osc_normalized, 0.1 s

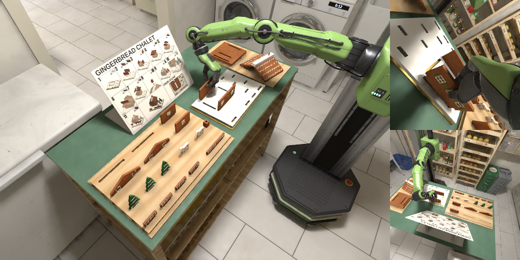R 360 -625 80, 35 5 -93, -20 98 -2, 2, tips 15 35 125, 19 53 126, 4 52 124, -12 50 120. Base. Camera 1078 -124 836, -48 -39 -78, -63 78 -1

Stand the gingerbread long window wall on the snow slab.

[0.001, -0.002, -0.012, 0.000, 0.000, 0.000, 1.00, 0.000, 0.000, 0.000, 0.000, 0.000, 0.000, 0.000, 0.000, 0.000, 0.000, 0.000, 0.000, 0.000, 0.000, 0.000]
